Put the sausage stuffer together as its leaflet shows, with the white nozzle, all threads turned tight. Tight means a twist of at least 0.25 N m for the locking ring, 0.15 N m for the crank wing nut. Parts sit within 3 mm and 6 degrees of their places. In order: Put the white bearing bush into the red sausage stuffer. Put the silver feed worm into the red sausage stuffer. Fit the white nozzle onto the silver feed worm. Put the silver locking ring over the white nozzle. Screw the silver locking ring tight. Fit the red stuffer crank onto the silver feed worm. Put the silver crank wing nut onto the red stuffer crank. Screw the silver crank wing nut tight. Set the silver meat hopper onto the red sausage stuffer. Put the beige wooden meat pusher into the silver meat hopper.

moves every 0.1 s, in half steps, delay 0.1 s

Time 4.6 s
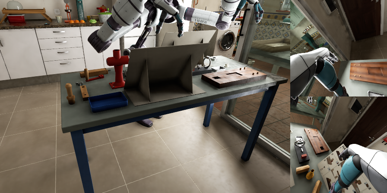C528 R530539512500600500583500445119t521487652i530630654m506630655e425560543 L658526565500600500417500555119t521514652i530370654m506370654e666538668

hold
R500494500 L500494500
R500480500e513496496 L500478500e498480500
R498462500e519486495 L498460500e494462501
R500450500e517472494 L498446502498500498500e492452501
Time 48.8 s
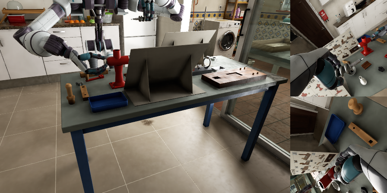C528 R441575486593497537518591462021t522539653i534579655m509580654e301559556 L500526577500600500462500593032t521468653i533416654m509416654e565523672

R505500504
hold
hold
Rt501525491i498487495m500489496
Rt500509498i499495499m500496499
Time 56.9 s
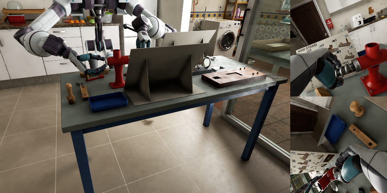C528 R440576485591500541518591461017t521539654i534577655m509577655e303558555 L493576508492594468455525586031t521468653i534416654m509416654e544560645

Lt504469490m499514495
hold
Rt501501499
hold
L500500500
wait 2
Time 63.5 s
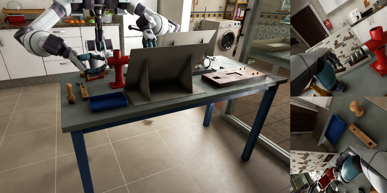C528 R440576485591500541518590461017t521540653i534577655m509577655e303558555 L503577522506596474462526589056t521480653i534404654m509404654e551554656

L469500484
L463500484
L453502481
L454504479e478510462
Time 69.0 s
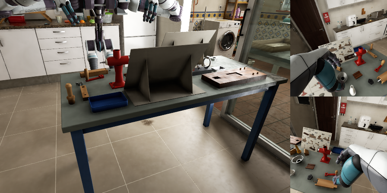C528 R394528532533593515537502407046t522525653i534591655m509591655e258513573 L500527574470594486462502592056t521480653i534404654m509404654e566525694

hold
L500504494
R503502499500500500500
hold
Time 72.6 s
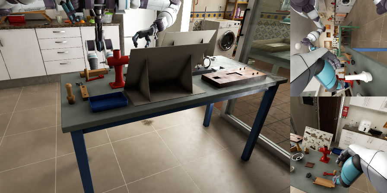C528 R393527533531594513539500408046t522525653i534591655m509591655e257512574 L490576581490553416599515498050t521477653i534407655m509407654e562515724

L500566500485524481500
hold
hold
L499498502
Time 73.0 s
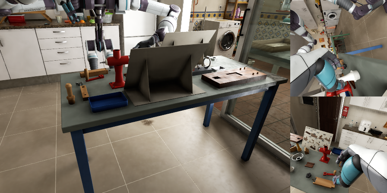C528 R393527533531594513539500408046t522525653i534591655m509591655e257512574 L490590581481544412598500479050t521477653i534407655m509407654e561526721

L501502498
L502516480
L502530461503500499500
L497536449
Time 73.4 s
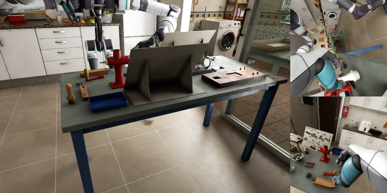C528 R393527533531594513539500408046t522525653i534591655m509591655e257512574 L490591580482545413598500479050t521477653i534407655m509407654e561528720

L495534448
L493530460
L494520473
L496510486
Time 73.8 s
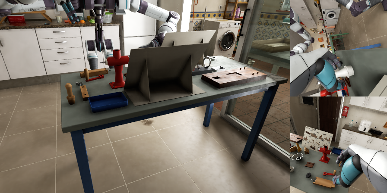C528 R393527533531594513539500408046t522525653i534591655m509591655e257512574 L489598569481546413598500479050t521477653i534407655m509407654e560540711

L499502496
hold
hold
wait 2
L501500498
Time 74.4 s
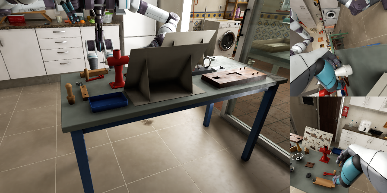C528 R393527533531594513539500408046t522525653i534591655m509591655e257512574 L489600567482546413598500479050t521477653i534407655m509407654e559542710

hold
L499500497
hold
hold
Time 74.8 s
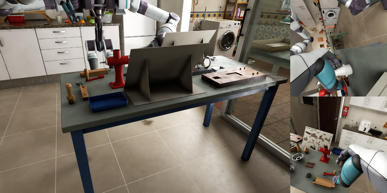C528 R393527533531594513539500408046t522525653i534591655m509591655e257512574 L489600567482546413598500479050t521477653i534407655m509407654e559543709

hold
Lt500497500i500504499m500503500
Lt500495500i500506499m500505500
Li500505500
Lt500496500i500504500m500505500
Lt500497500i500503500m500505500
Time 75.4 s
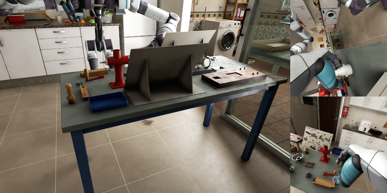C528 R393527533531594513539500408046t522525653i534591655m509591655e257512574 L489600567482546413598500479040t522473653i534412654m509412654e559543709

Lt500497500i500504500m500505500
Lt500497500i500504500m500505500
Lt500497500i500504500m500505500
Lt500497500i500504500m500505500
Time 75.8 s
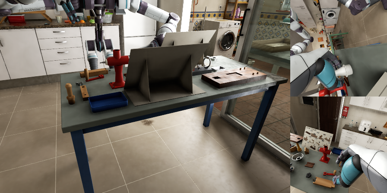C528 R393527533531594513539500408046t522525653i534591655m509591655e257512574 L489600567482546413598500479032t522470653i534417654m509418654e559543709

Lt500496500i500504500m500505500
Li500504500m500505500
Lt500496500i500504500m500505500
Lt500501500i500499500m500505500
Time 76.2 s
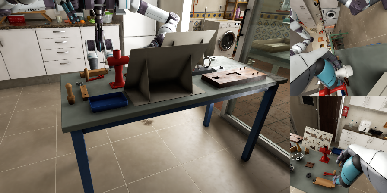C528 R393527533531594513539500408046t522525653i534591655m509591655e257512574 L489600567482546413598500479023t522466653i534421655m509424654e559543709

Li500499500m500505500
Lm500505500
Lm500505500
Lm500505500
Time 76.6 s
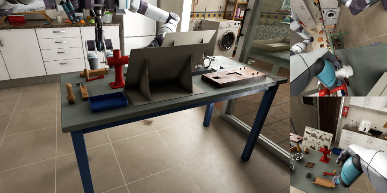C528 R393527533531594513539500408046t522525653i534591655m509591655e257512574 L489600567482546413598500479021t522467653i534420655m509430654e559543709

Lt500495499i500502499m500502499
Lt501482496i499508498m499506496
L501484498t501482496i499508498m499506496
L503448499t502483496i499509498m499507497
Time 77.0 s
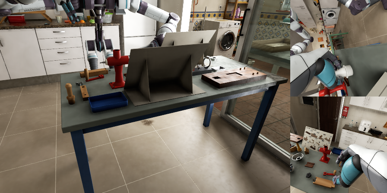C528 R393527533531594513539500408046t522525653i534591655m509591655e257512574 L489600567482546413598500479015t521463652i534422654m509434653e559543709

R500500500 L503420499t502484496i498511497m499507497e515454505
L503410499t502486496i499509498m499506498e516448501
L501410498t501486495i499507498m499507497e513454500
L499410496t498512504i502492503m501495504
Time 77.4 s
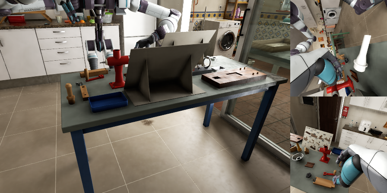C528 R393527533531594513539500408046t522525653i534591655m509591655e257512574 L489583567482546413598499480000t523447649i532432652m508440651e562535710

L500426494500500500500t498510505i501495503m501495504
L499462497t498506504i501498502
L501490498t499498501i500503500
Lt500494500i500505500
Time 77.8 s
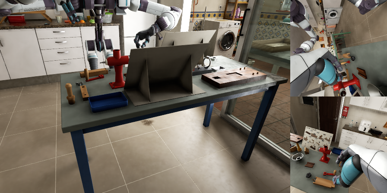C528 R393527533531594513539500408046t522525653i534591655m509591655e257512574 L489570566482547413598499480003t522455653i533428655m509436655e563529710

Lt500494500i500504500
Li500504500
Lt500495498i500503499m500502498
Lt502483493i498508497m499508495
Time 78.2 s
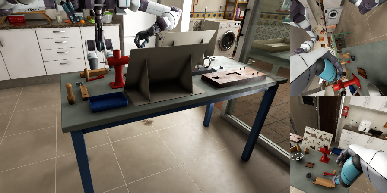C528 R393527533531594513539500408046t522525653i534591655m509591655e257512574 L489570566482547413598499480000t522449654i533433655m509435655e563529710

Lt503471487i497514494m499514492
Lt504469486i497515494m498515492
hold
Lm496514493
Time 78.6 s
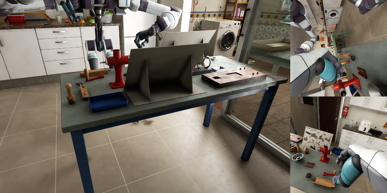C528 R393527533531594513539500408046t522525653i534591655m509591655e257512574 L489570566482546413598499480000t523445652i534435654m511437653e563529710

Lt502475489i496512495m496512494
Lt501477490i496510495m496511494
Lt501479491i497510496m496510495
Lt503474487i497513494m498512493
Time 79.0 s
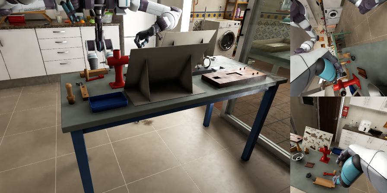C528 R393527533531594513539500408046t522525653i534591655m509591655e257512574 L489570566482547413598499480000t522445652i533435654m509438654e563529710

Lt504471486i497515494m499513492
Li496514494m499513492
Lt503473487m497512493 E502501
Lt501480492i497510496m497508496 E517516
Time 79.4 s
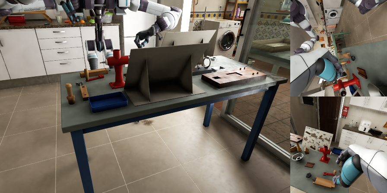C528 R393527533531594513539500408046t522525653i534591655m509591655e257512574 L489570566482546413598499480000t524445652i534435654m511438653e563529710

Lt503473487i496514494m498512493 E543542
Lt504473486i496515493m501512493 E567567
Lt502477489i497513494m499510494 E575576
Lt503474487i497515493m499511493 E560560
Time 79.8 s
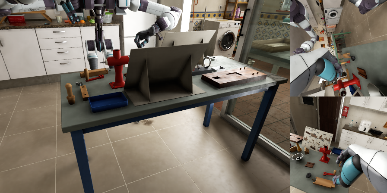C528 R393527533531594513539500408046t522525653i534591655m509591655e257512574 L489570566482546413598499480000t522443651i533434654m507440652e563529710

Lt504474487m501511494
hold
Lt502475488m498510494
Lt500482492i497512495m497507496
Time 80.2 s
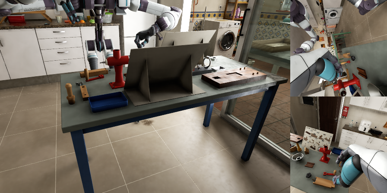C528 R393527533531594513539500408046t522525653i534591655m509591655e257512574 L489570566482546413598499480000t524443652i534433654m511440653e563529710

Lt501480491i497513495
Lt503474487i496516493m498511494
Lt503473487
Lt503474487m500510494 B497500500
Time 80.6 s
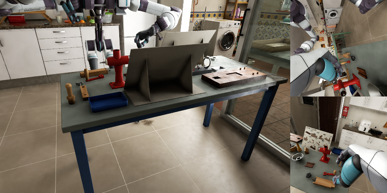C528 R393527533531594513539500408046t522525653i534591655m509591655e257512574 L489570566482546413598499480000t522442651i533433655m505442652e563529710

B489500500
B478500500
B467500501
B458500501
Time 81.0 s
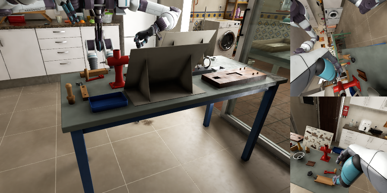C528 R391527538531594514539500408046t522525653i534591655m509591655e256512578 L487571571482547413598500480000t521441651i532433655m505444651e562529714

B449500501
B443500501
B438500501
B434500501
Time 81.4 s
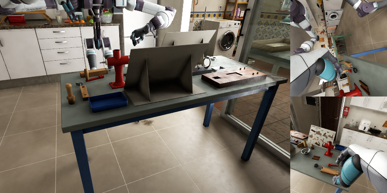C528 R382527559531594513539500408046t522525653i534591655m509591655e248512597 L479571593482547413598500480000t521441651i532433655m505444651e553529734

B432500501
B433500501
B436500501
B440500501
